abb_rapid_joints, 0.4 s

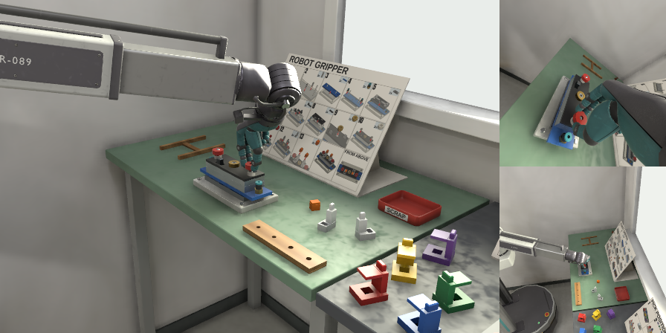R joints 36 79 185 38 -85 -103, 621 -283 98, 3 1 -100, 48 87 2, 18, tips 15 30 122, 24 62 122, 6 65 123, -8 29 64, -17 31 56. Torso joints 708. Base. Camera -257 -904 529, 76 54 -38, 58 -82 0
MoveAbsJ [36.4,79.5,184.9,38.0,-85.3,-103.1], vmax, fine, tool0;
g_MoveTo 18.5;
Set_thumb [14.6,29.8,122.0];
Set_index [24.2,62.0,122.4];
Set_middle [6.4,64.5,122.8];
Set_ring [-8.1,28.9,63.8];
Set_little [-17.2,31.0,56.4];
Set_torso [708.0];
Set_base [0.0,0.0,0.0];

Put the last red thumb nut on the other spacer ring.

MoveAbsJ [33.8,77.6,88.0,30.9,-51.4,-56.9], vmax, fine, tool0;
g_MoveTo 3.8;
Set_thumb [16.7,47.0,116.5];
Set_index [23.2,57.1,121.2];
Set_middle [5.5,53.6,118.7];
Set_ring [-8.6,29.3,62.3];
Set_little [-16.1,30.2,57.6];
Set_base [-0.2,0.1,0.0];
